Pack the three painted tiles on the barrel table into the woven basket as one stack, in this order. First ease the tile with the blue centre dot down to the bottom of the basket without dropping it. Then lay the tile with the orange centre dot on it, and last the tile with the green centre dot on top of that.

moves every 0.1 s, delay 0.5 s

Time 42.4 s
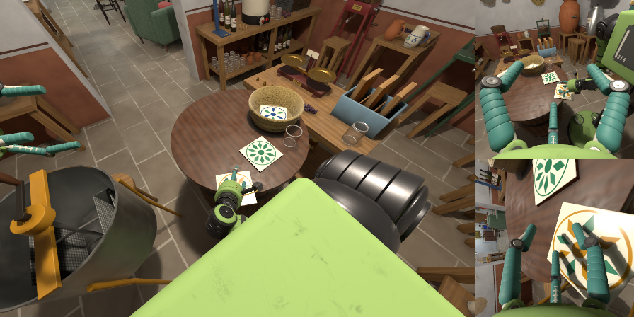C557 R499634316515556582580542456066e555621252 L424547297593510535535458416102e389581223

R505505454515485500500
R504508457516486500500
R503512462516487501500
R503519470517490501500
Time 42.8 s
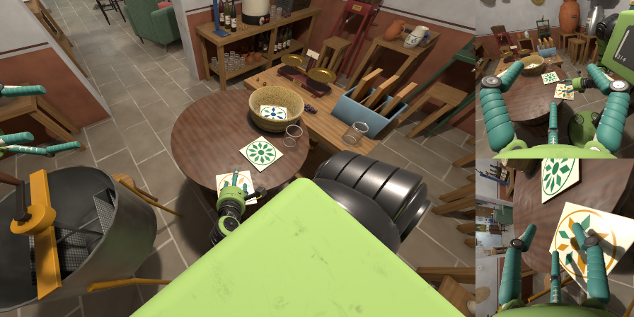C557 R499631308508548587584545468066e565617249 L424547297593510535535458416102e389581223

R502525478517494501500
R501529488517497502500
R500529496516498503500
R499525505513499502500
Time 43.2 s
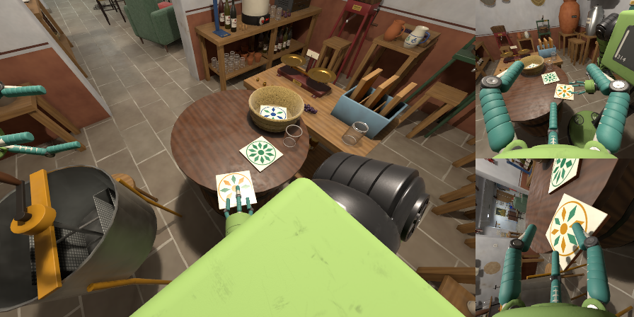C557 R501633291490529595587549495066e576612248 L424547297593510535535458416102e389581223

R498519511509500501500
R497511518
R496505522e496505515
R496501523500500500500
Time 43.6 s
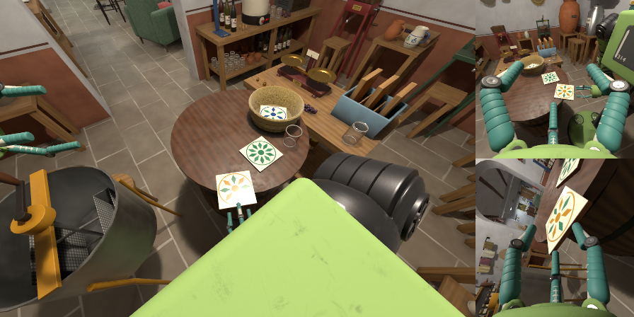C557 R501643285483508598586550510066e573613249 L424547297593510535535458416102e389581223

R497500520
R498500515
R498500510
hold
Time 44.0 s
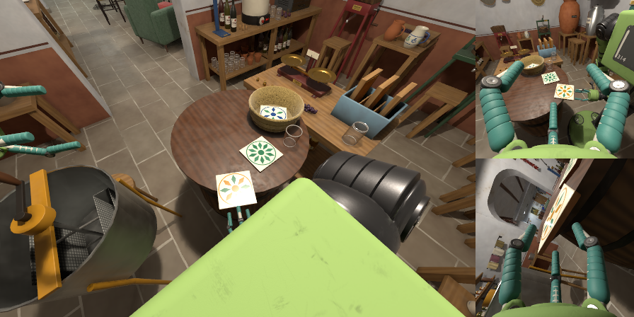C557 R501647291483500599586550514066e570616252 L424547297593510535535458416102e389581223

hold
R500500501
hold
hold
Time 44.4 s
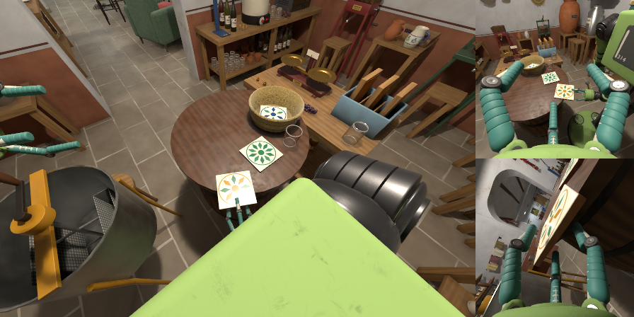C557 R500647296483500599586550514066e570617256 L424547297593510535535458416102e389581222

R500500500500500500460
R500500500500500500460
R500500500500500500460
R500500500500500500460
R500500500500500500468
hold
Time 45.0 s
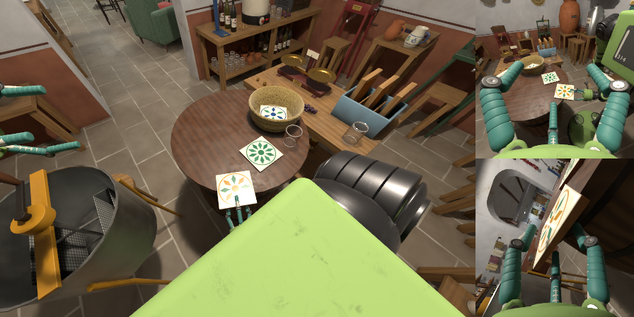C557 R499647297483500599586550514066e570617256 L424547297593510535535458416102e389581223

hold
hold
R500500500
R500498500
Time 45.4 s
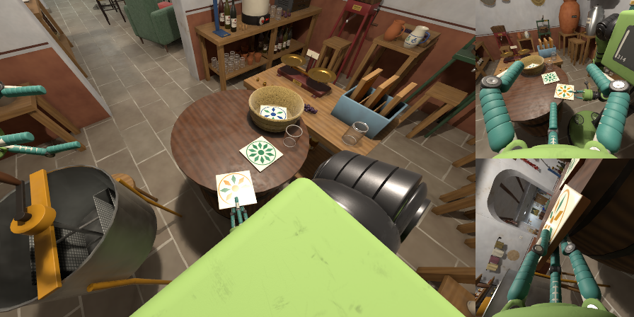C557 R499647297483500599586550515020e570617256 L424547297593510535535458416102e389581223

R501494501
R501487503
R503480509501501500500
R504473516501503501500
R507469527501504501500
R510466537501505500500
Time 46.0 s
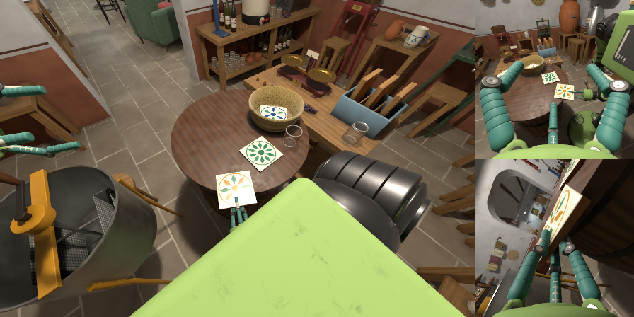C557 R499647297483500599586550514020e570616256 L424547297593510535535458416102e389581223

R514466546501507500500
R516466551500508500500
R517466552499509500500
R519467553498510500500e505496525
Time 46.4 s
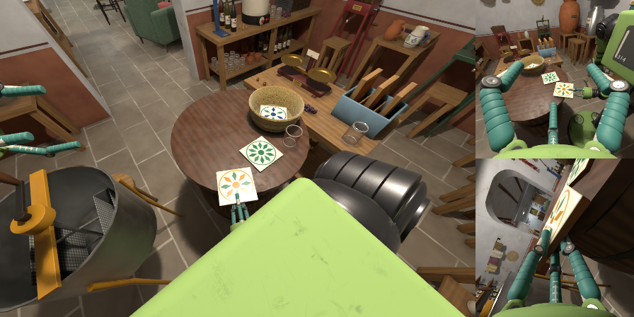C557 R501639302486502599586550511020e574615258 L424547297593510535535458416102e389581223

R521469553497512500500e502497525
R523472553496513500500e499499525
R525474553494514501500e496499524
R527476553492514501500e495500525
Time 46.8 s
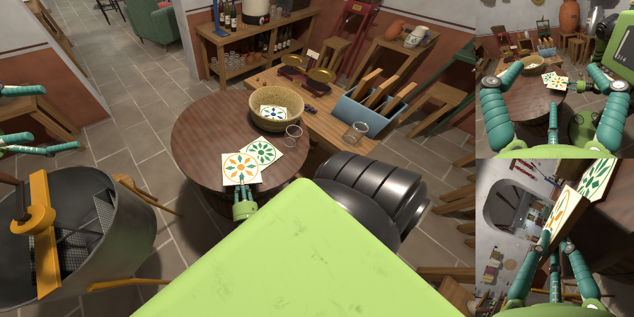C557 R505629316493503600587550504020e578613265 L424547297593510535535458416102e389581222

R529477553491514502500e493499527
R529479552490514502500e492499529
R529481553490513502500
R529482553489511502500
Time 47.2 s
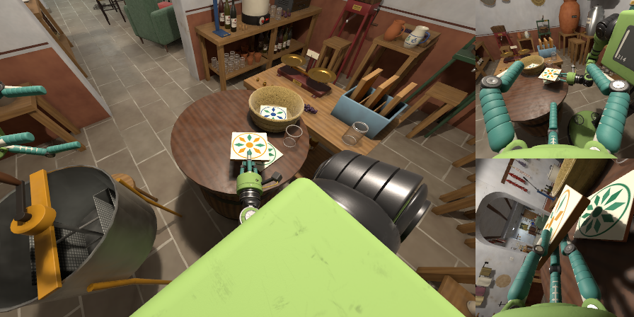C557 R513619335507509599586550489020e578612273 L424547297593510535536458416102e389581222

R529484554489508503500
R529484555488505504500
R528485555488501504500
R527486556487498504500
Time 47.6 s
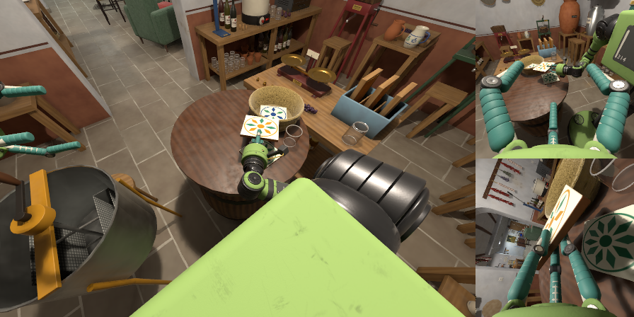C557 R524611356525524594581549466020e576612283 L424547297593510535536458416102e389581222

R525487556487495504500
R524488556487492503500
R522489552488491503500
R519490545489491502500
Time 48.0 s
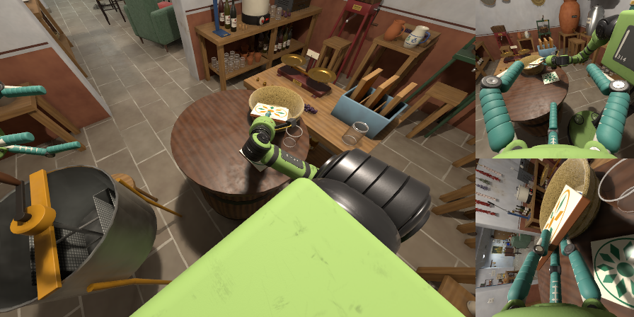C557 R533607372530538588576546454020e575608294 L424547297593510535536458416102e389581222

R515491535492493502500
R511493525495495502500
R507496514497497501500
R503497507
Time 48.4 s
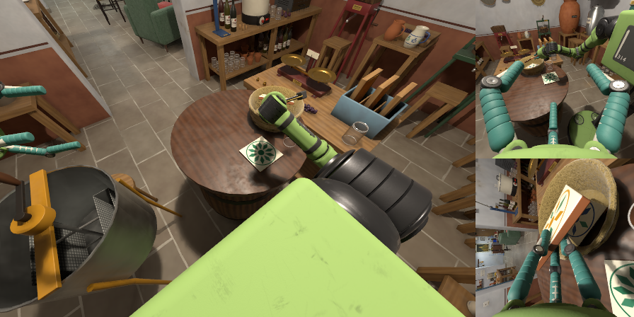C557 R542602394520555581578541453020e579599305 L424547297593510535536458416102e389581222

R501498502
hold
hold
R500499499502500500500
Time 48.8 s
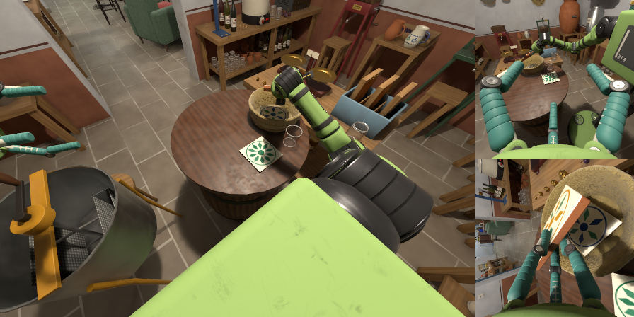C557 R546600403513563577580539455020e580593310 L424547297593510535536458416102e389581222

hold
R500502498
R500506498
R500514497e498508493
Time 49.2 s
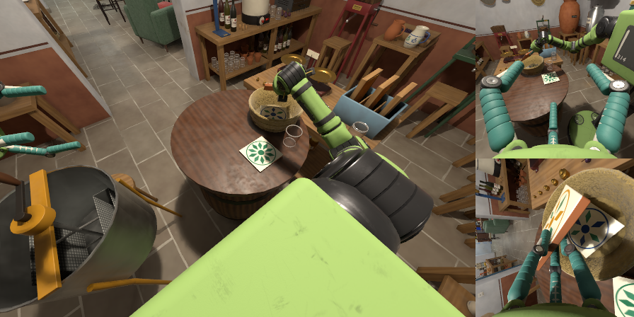C557 R547600404512564576580539455020e580592311 L424547297593510535535458416102e389581222

R500521497e498511490
R500529496e498513487
R500534496e498514486
R500535497e498513487
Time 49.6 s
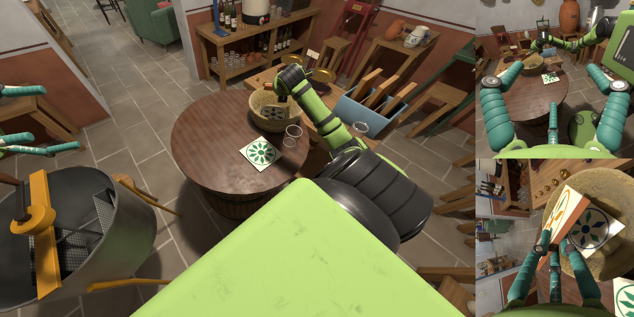C557 R547601404512563577580539455020e580593310 L424547297593510535535458416102e389581222

R500533499e497511490
R500526500e497508493
R500520501e497506495
R500513501e497504497
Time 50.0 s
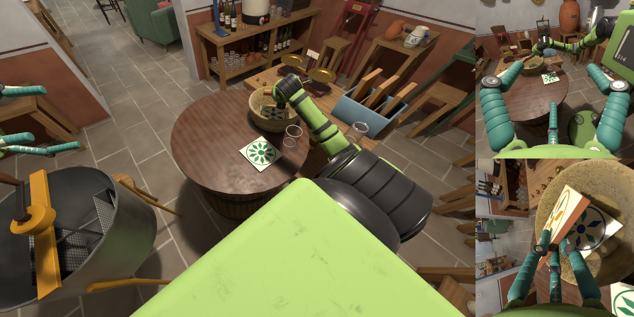C557 R547611403512563577580539455020e580597306 L424547297593510535535458416102e389581222

R500509501e497503499
R500505501e498502499
R500502501e498501500
Re499500501
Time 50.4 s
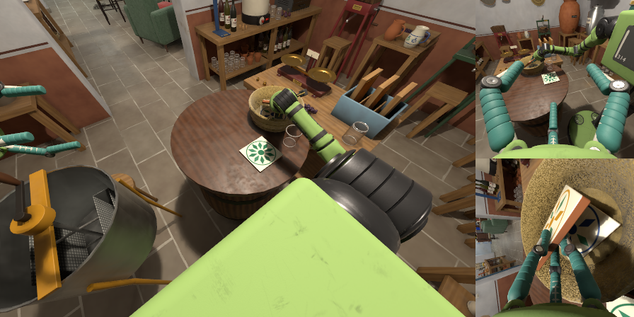C557 R547622404512563577580539455020e579600303 L424547297593510535535458416102e389581222

hold
hold
R500502500498500500540
R500502500498500500540
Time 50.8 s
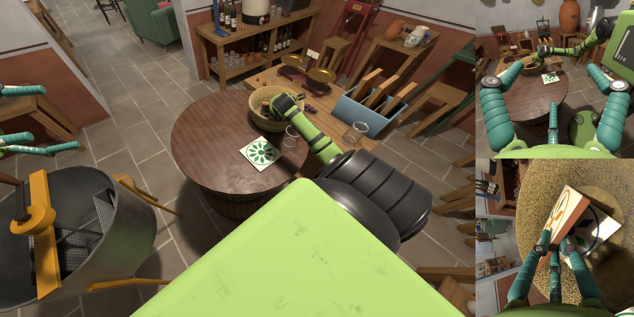C557 R547624405512562577580540456020e578601303 L424547297593510535535458416102e389581223

R500501500499500500540
R501500500500500499540
R500499500500500500529
R500499500
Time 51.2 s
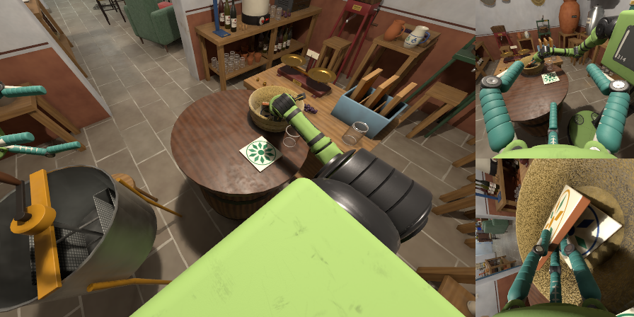C557 R547624404512563577580539455028e578601303 L424547297593510535535458416102e389581223

hold
hold
hold
hold
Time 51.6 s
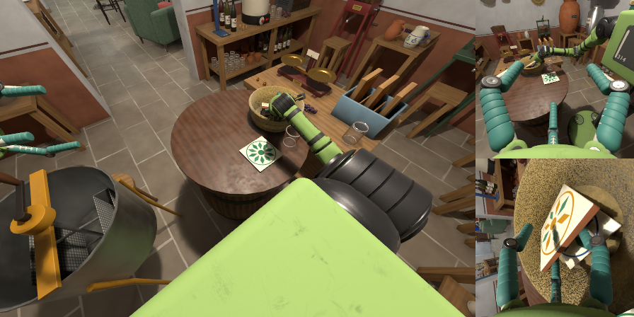C557 R547624404512563577580539455090e578601303 L424547297593510535535458416102e389581222

R500502499497500500500
R500506498491500501500
R500511497485500502500
R500515496481499503500
R500517496479499503500
R500519496479499503500
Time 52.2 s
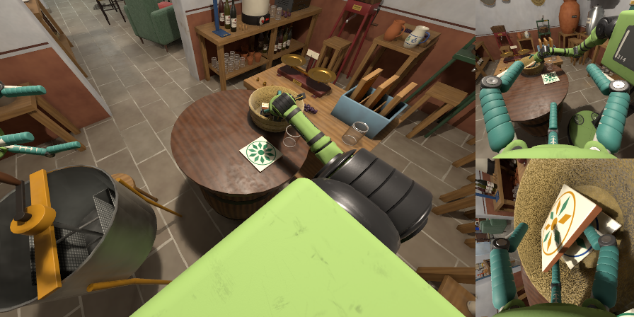C557 R547624404512564576580539455090e578601303 L424547297593510535535458416102e389581223

R500519497480500503500
R500519497481500502500
R500517497482499502500
R500515498483499502500
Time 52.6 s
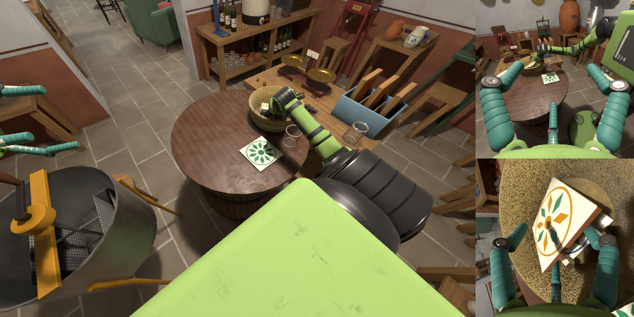C557 R547629403510578562579532448090e577598309 L424547297593509535535458416102e389581223

R500512498485499502500
R500511498487499502500
R500510497490499502500
R500511497492499501500
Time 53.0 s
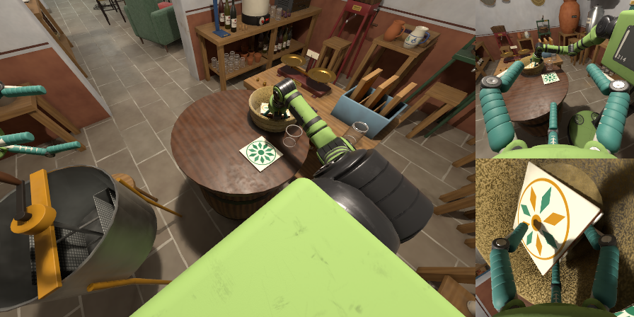C557 R547636402507591540578520441090e572595315 L424547297593510535536458416102e389581223

R501510496494499500500
R501509495
R500509494
R500508493
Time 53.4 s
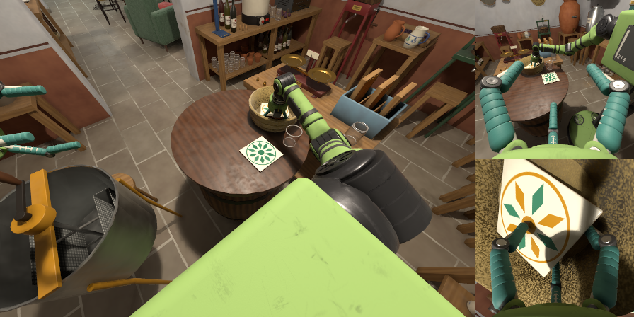C557 R547638401504596527577514438091e568592320 L424547297593509535536458416102e389581223

R500508493
hold
hold
hold
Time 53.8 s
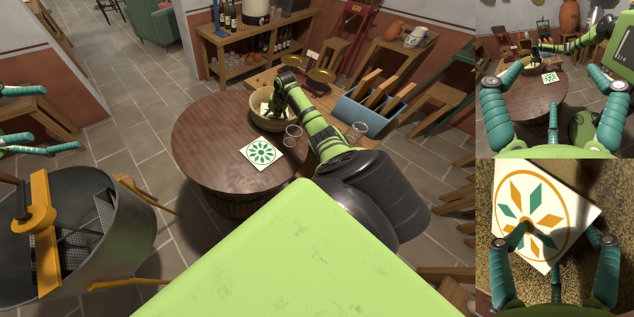C557 R546638401503597525577513438092e567592321 L424547297593509535535458416102e389581223

hold
R501503498
R501499498
R501493498
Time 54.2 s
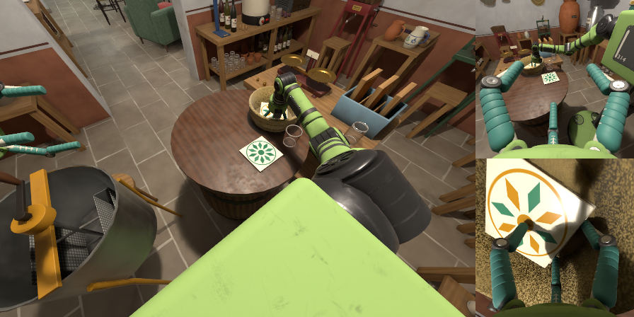C557 R546639399502597523578513438090e568592320 L424547297593509535535458416102e389581223

R500485498
R500474497503500499500e506498498
R499466495506500499500
R499460493510500498500
R497457491514500498500
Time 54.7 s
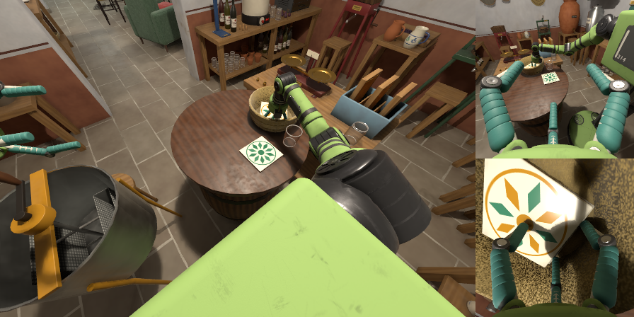C557 R546639398503597523578512438090e568592320 L424547297593510535535458416102e389581223

R493458487517499498500
R488463481519499498500
R481473473519498497500e514513477
R475484467519497497500e510518473
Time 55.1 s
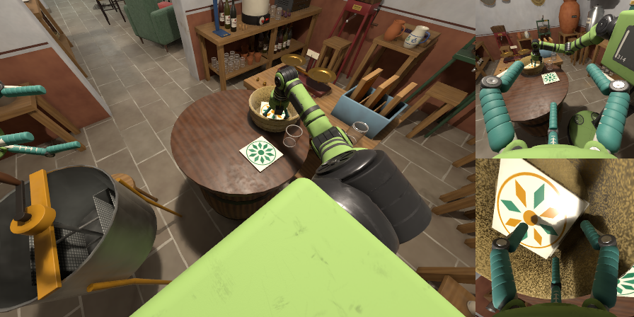C557 R546630397504596527578514439090e571592319 L424547297593510535535458416102e389581223

R472497461519496498500
R471508459520496498500
R474520458520495499500
R478529459520495499500
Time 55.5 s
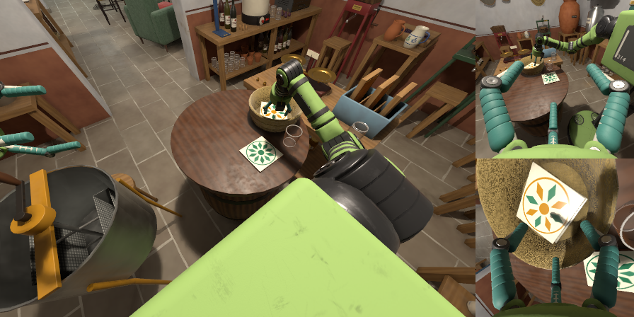C557 R542615391507587549579525445090e578593313 L424547297593510535535458416102e389581223

R483536460518494499500
R486538462517493500500
R489536467515492500500
R492531472513493500500
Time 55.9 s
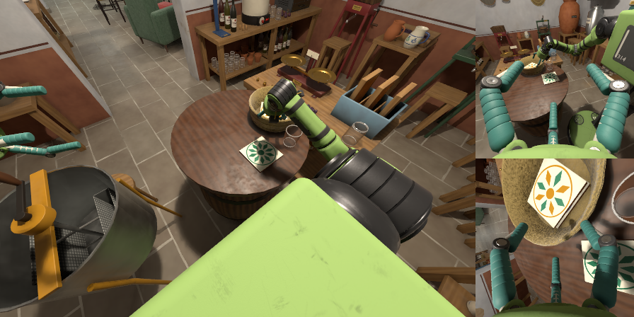C557 R533616378507573568583534456090e581601300 L424547297593509535535458416102e389581223

R495523480509495500500
R497516487506496500500
R498508494
hold
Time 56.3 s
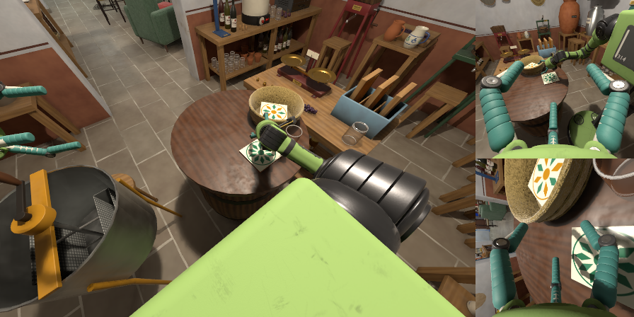C557 R527629364501557582586542470090e586606281 L424547297593510535535458416102e389581223

R500501499
hold
hold
hold
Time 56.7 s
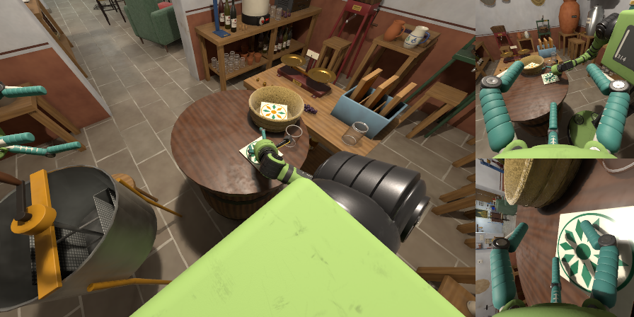C557 R526635359497549587587544478090e587606273 L424547297593510535535458416102e389581223

hold
hold
hold
R499500500
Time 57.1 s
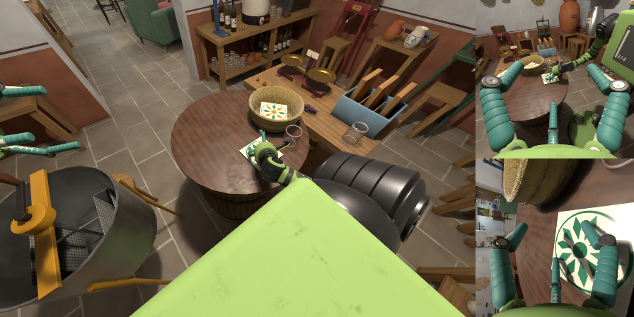C557 R526635359497549587587544479090e587606272 L424547297593510535535458416102e389581223

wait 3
R500501500
R501505502
R501509503
R501509503
hold
R498505498500501500500
R494506495499502500500
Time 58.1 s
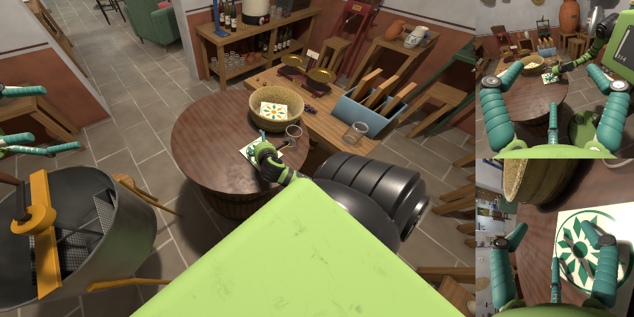C557 R525635359497549587587544479090e587606272 L424547297593510535535458416102e389581223

R488507489499503500500
R481507483498505501500
R475507475498507501500
R471507470498509501500
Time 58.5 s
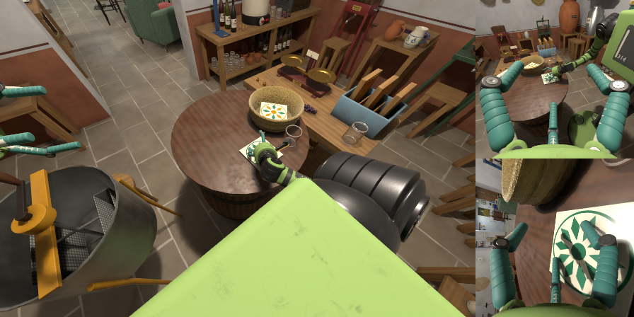C557 R526637360497548588587544479090e586607273 L424547297593509535535459416102e389581223

R471507466498510502500
R473507464498511502500
R478507461498512502500
R483507459497512502500
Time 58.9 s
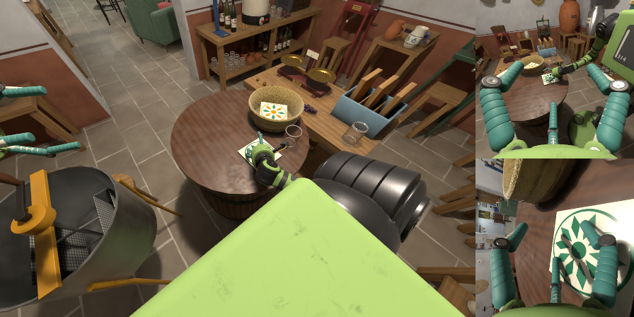C557 R522637356501547588587543476089e579612270 L424547297593510535536458416102e389581223

R489507456497512502500
R494507455497513502500
R500507454498513501500
R504507455498512500500
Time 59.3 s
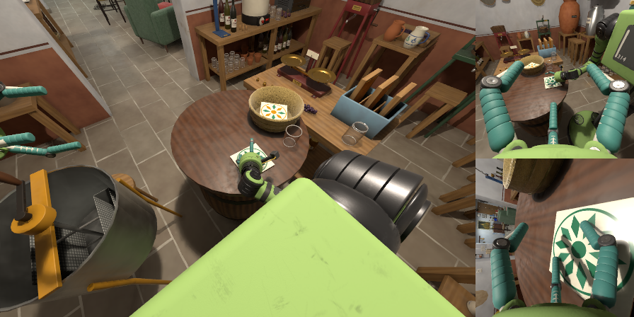C557 R513637346512547588583543466089e566619262 L424547297593510535535458416102e389581223

R506507458497511500500
R507507463497509500500
R506507472497507500500
R505506480497505499500
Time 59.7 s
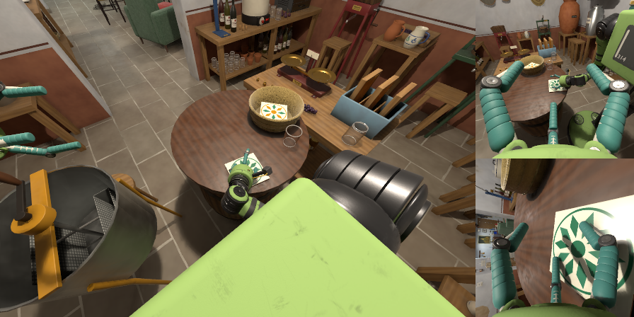C557 R509637330525547585576545453089e557620252 L424547297593510535535458416102e389581223

R504506488497503499500
hold
hold
hold
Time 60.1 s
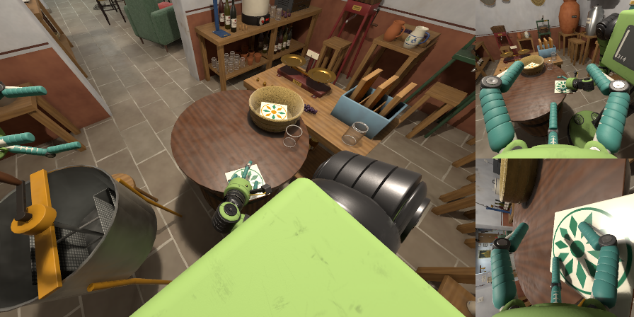C557 R511637319533547582570546445089e555619243 L424547297593509535535458416102e389581223

R501503499497500499490
R500499501497500498490
R500496501497500498490
R501492502499500498485
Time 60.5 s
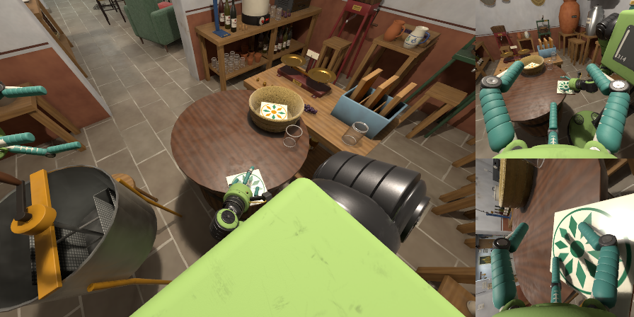C557 R511637316536547581568546443089e555618241 L424547297593509535535458416102e389581223

R501487500500499499500
R501484496501497500500
R502485489502493500500
R503489483504489500500
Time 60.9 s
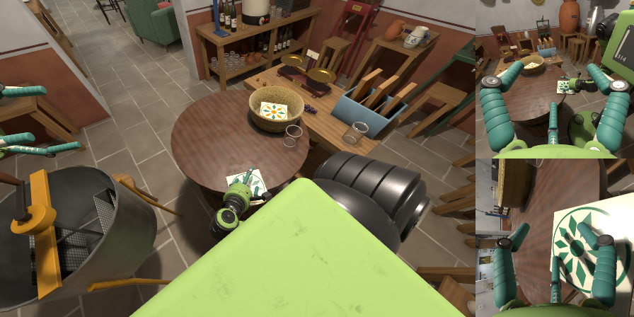C557 R511637316536549580568545442079e554618242 L424547297593509535535458416102e389581223

R504494477506484499500
R506499472508481499500
R506502469508479499500
R506504467508478500500
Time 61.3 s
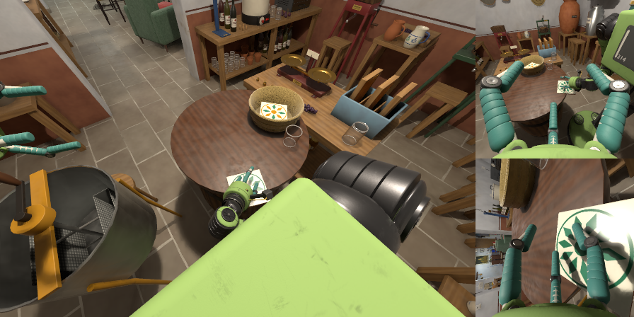C557 R512632315533548581570544445065e555618241 L424547297593510535535458416102e389581222

R505504467508478500500
R505505467509478500500
R505505468509479499500e536478520
R505508470510480499500
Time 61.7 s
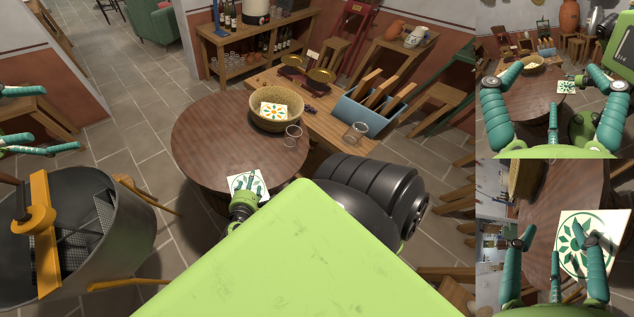C557 R513631306516541590581547464065e572611239 L424547297593510535535458416102e389581223

R504514475512484500500
R503521481514488502500
R502528487515494503500
R501531493516497504500
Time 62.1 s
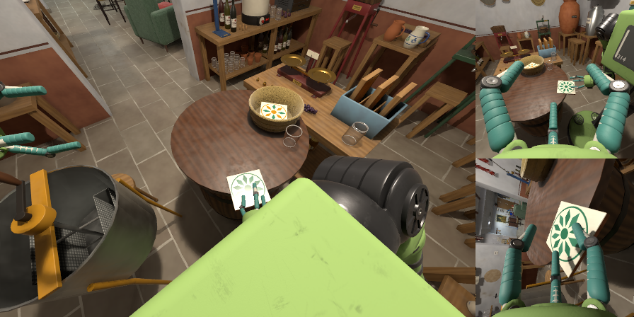C557 R515632294491531595587549492065e588601244 L424547297593509535535458416102e389581223

R499529501514499504500
R497523509511500503500
R495514517
R494507521503500500500
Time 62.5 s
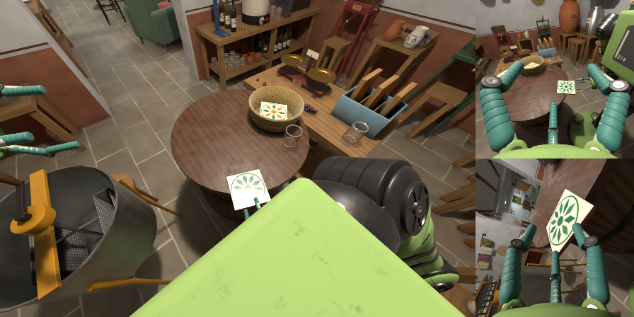C557 R516637287477518595586549512065e591600248 L424547297593510535535458416102e389581223

R494502523501500500500
R495500521
R496500517
R497500511
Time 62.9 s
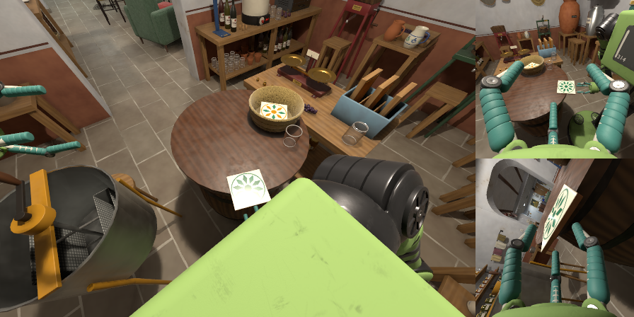C557 R515647288475501597584550521065e585606249 L424547297593510535535458416102e389581223

R498500506
hold
hold
hold
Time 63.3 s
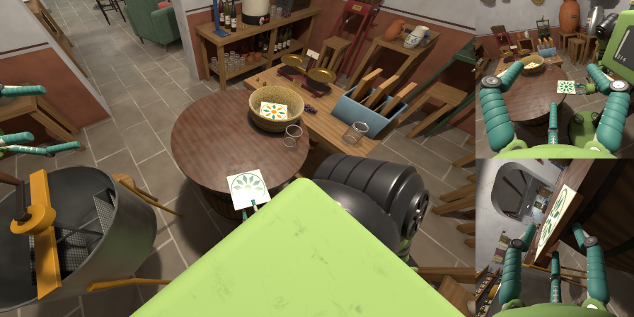C557 R514647295475500597584550522065e584608253 L424547297593510535535458416102e389581223

R500500500500500500460
R500500500500500500460
R500500500500500500460
R500500500500500500460
